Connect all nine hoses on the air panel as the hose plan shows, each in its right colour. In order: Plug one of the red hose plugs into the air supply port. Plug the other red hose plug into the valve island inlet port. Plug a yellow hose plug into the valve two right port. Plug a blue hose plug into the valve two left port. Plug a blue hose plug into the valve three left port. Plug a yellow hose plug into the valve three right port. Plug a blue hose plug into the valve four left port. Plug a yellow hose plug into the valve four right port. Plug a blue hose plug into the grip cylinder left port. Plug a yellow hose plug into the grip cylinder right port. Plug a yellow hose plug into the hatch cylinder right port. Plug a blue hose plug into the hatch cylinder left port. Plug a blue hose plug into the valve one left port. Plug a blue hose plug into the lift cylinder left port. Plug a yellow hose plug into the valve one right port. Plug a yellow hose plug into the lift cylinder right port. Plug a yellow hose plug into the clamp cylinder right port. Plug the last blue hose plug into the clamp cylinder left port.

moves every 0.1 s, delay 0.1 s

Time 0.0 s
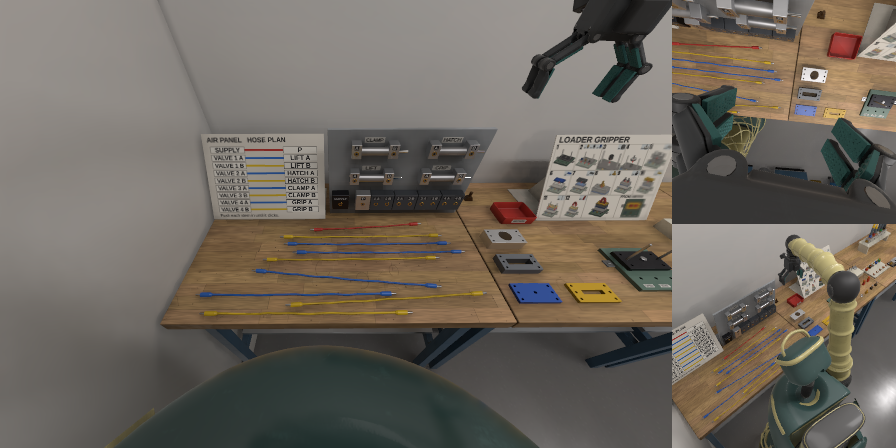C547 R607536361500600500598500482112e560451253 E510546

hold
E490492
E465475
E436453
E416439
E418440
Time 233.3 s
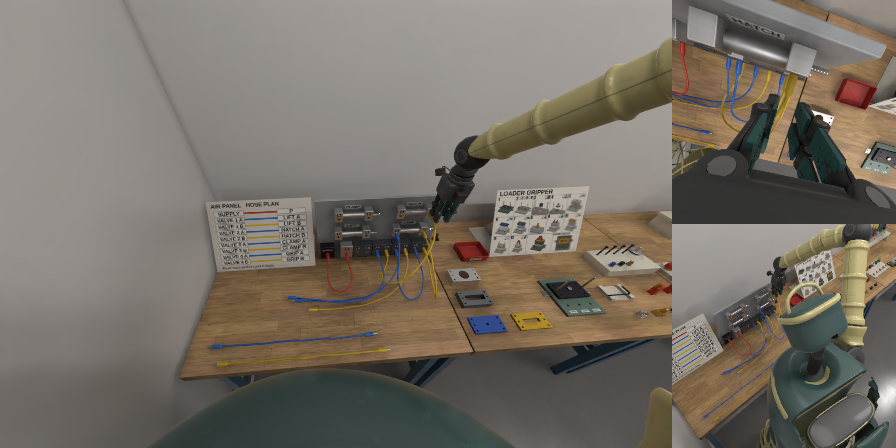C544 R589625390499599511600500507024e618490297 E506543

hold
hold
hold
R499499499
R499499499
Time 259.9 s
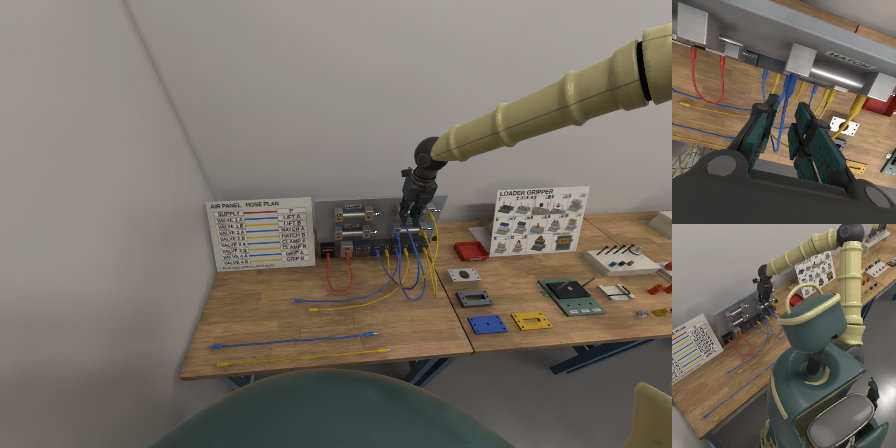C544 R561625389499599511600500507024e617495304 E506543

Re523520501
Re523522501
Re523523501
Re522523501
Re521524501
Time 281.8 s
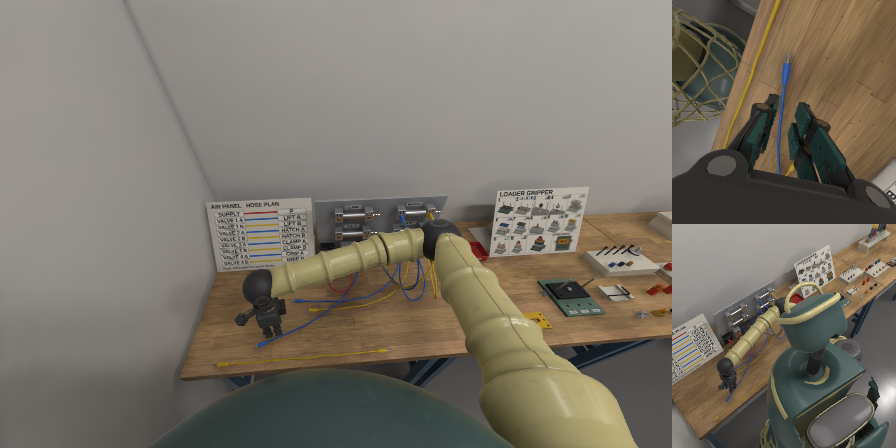C544 R450683322495600499476500597024e570614350 E506543

R487507494500493500500
R494503498
R498500499
R500500499500500501500
hold
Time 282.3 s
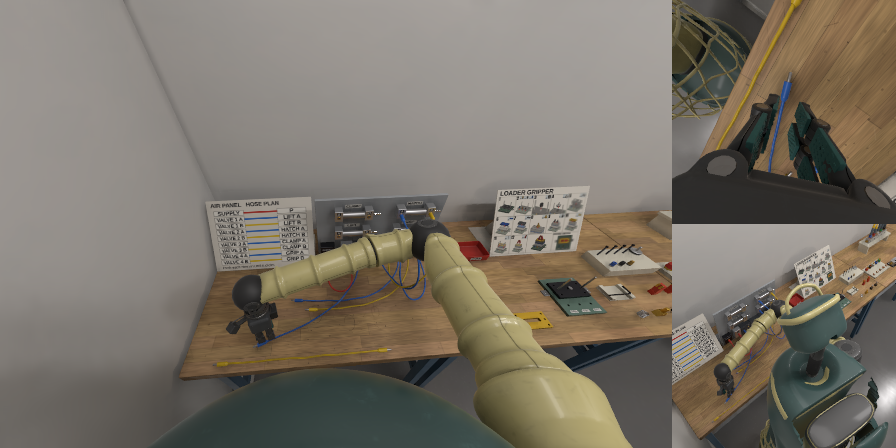C544 R444686319495600498466500594024e562614350 E506543

hold
R499503500500499500500
R499507499
R500511499500498500500e500507498
R501513500500497500500
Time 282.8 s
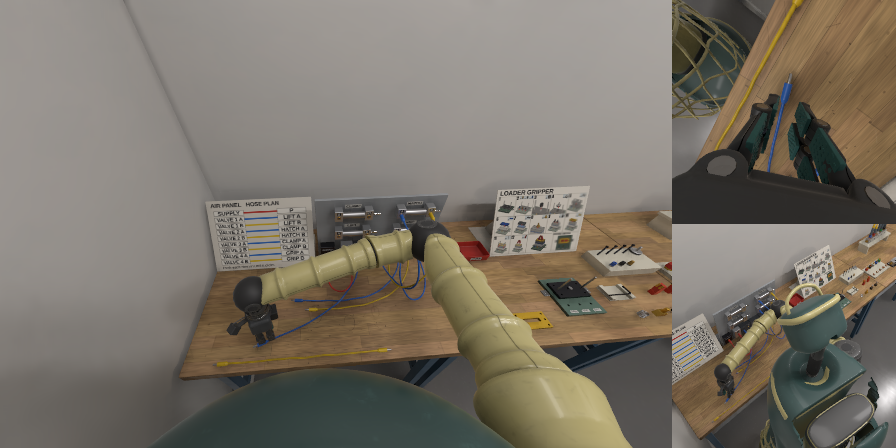C544 R444688319494600498465500594024e562615350 E506543

R500515500500497500500
R500514500500497500500e499507497
R500511499
R500507499
R500503500
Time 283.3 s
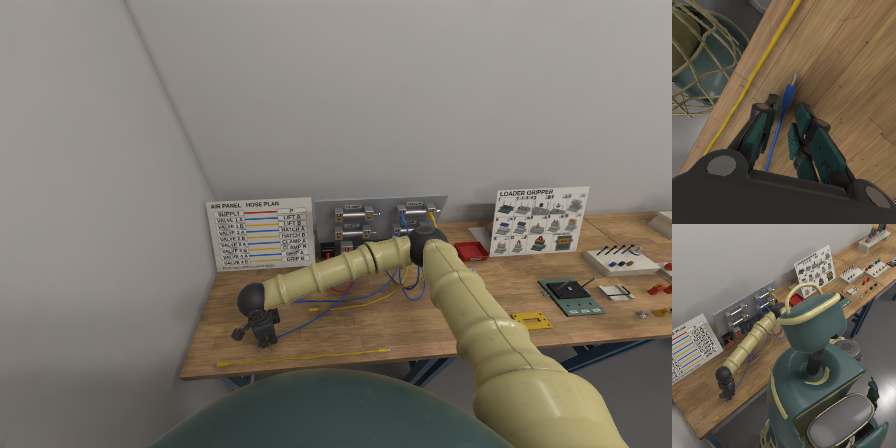C544 R444696319494600497460500592024e562619349 E506543

hold
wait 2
R500501500
R500503500
R500505499
R500505499
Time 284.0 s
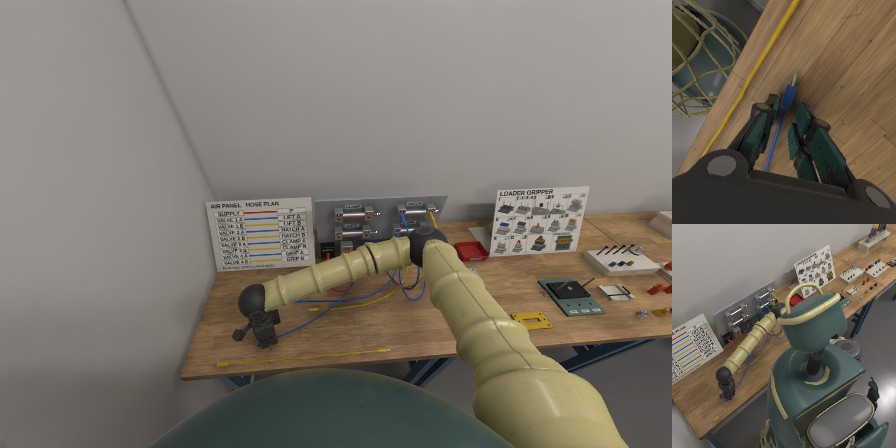C544 R444697319494600497461500592024e562620349 E506543

R500504500
R500503500
R500503500
R500503500e500505498
R500503500
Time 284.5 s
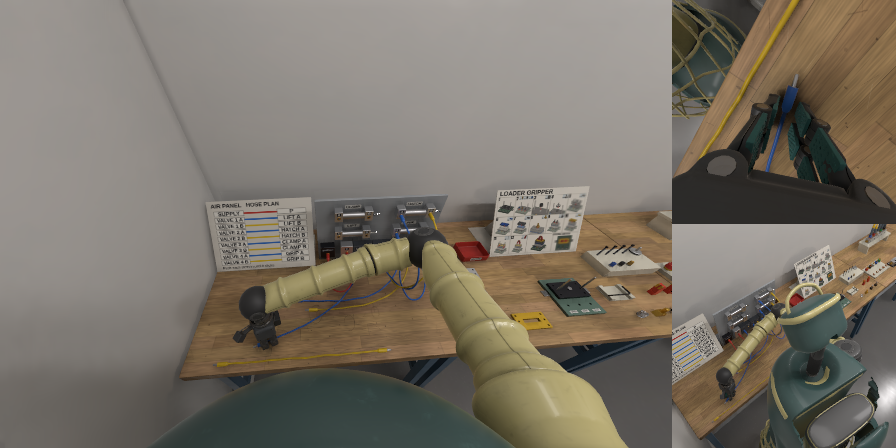C544 R444699319494600498460500592024e562620349 E506543

hold
hold
hold
R502500501500500500492
R504500502500500500476
R503500502
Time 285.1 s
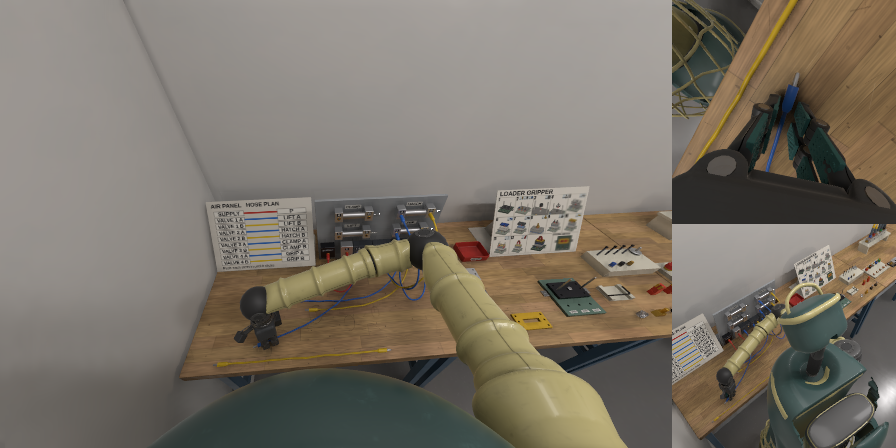C544 R444700319494600497461500592013e563622348 E506543

R501501501
hold
hold
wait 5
R500491500
R500481500500501500500e501492503
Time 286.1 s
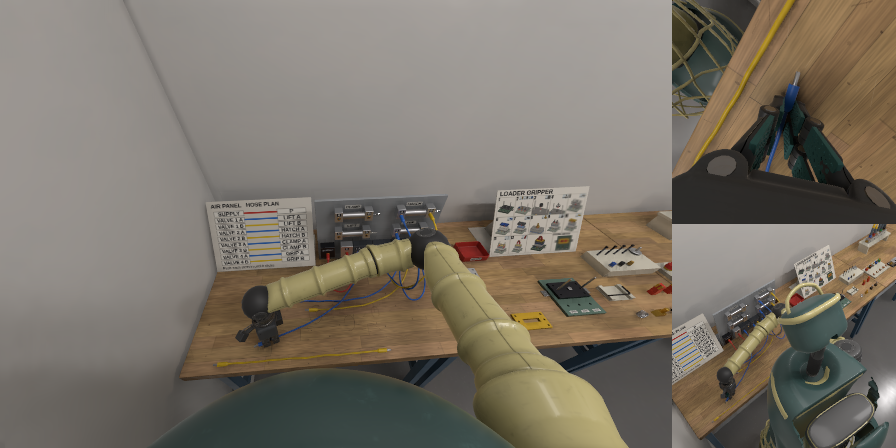C544 R445700319494600497461500592012e563621348 E506543

R500473501500504500500
R501470504500508500500e505489503
R502468511500513501500
R503469517499516501500e512490502
R504470522499517502500
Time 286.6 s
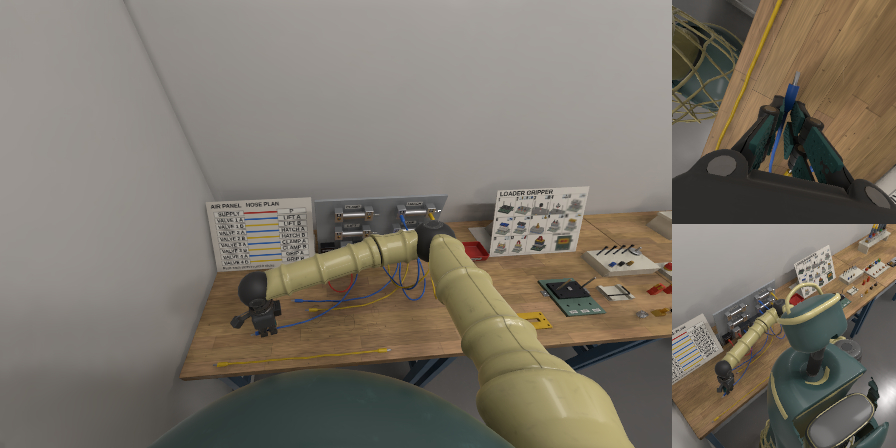C544 R446684323493600499475500597012e566615350 E506543

R505472523500518502500e514491501
R507474521500518501500
R508476519500518500500e512491501
R510477518500518500500
R514478517500518500500e515491500
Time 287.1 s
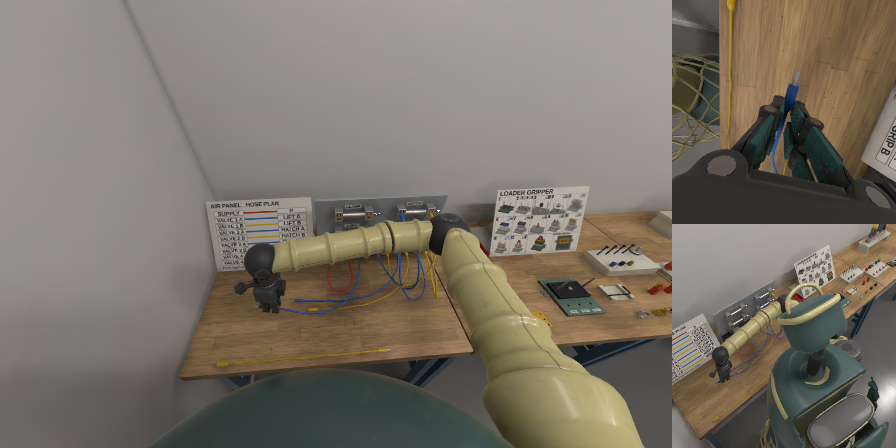C544 R449669334490600501509500600012e573609351 E506543

R517478516500518500500
R520479515500517499500e520491498
R522480516500517499500
R523484516500518500500e522493496
R523487516500518500500
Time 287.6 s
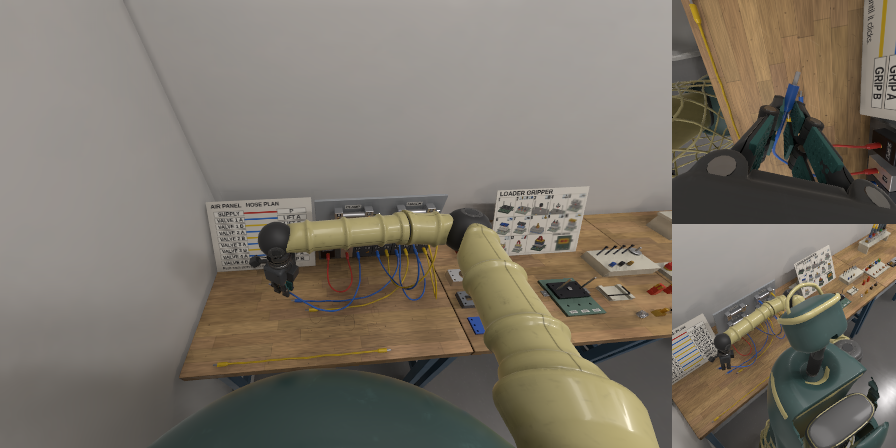C544 R460658343491600504541500591012e584604350 E506543

R524490516500518500500e522496495
R522494516500518500500
R522497515500518499500e520500493
R524499515500518499500
R525501515500518500500
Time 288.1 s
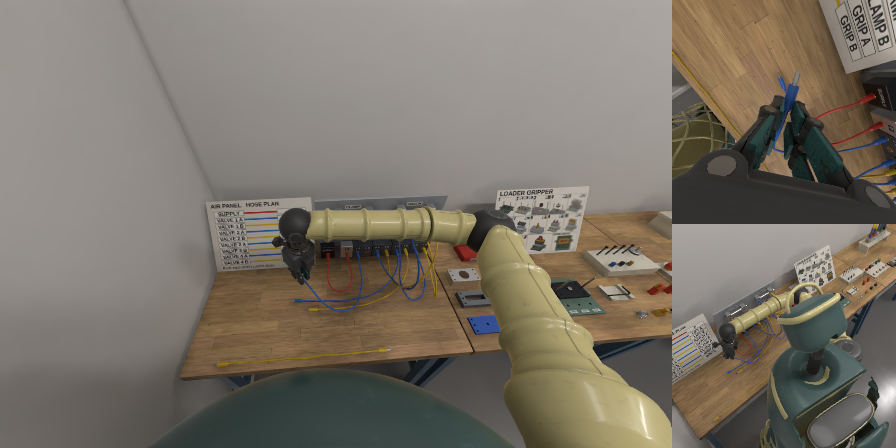C544 R473655352493600507570500571012e596604346 E506543

R526502515500517500500e522503492
R526501515500517500500
R526501515500518499500e521503491
R526501517500518499500
R526503518500518500500
